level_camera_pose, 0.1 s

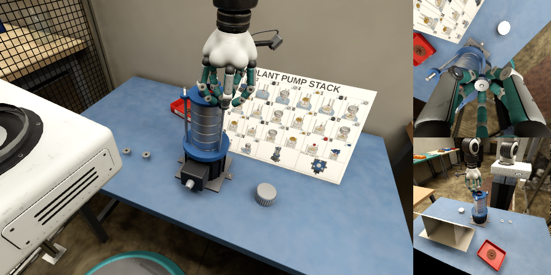R 51 275 431, 0 100 0, -61 0 -79, 32, tips 0 -24 146, 23 -7 147, 13 19 146, -15 20 146, -21 -7 145. Base. Camera 584, 2 68 73, 100 -3 0
R513569358500600500439500421032t500500500i500500500m500500500r500500500l500500500 B500500500

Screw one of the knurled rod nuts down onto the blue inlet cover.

R513569358500600500441500419033m500500501r500501500l493498503
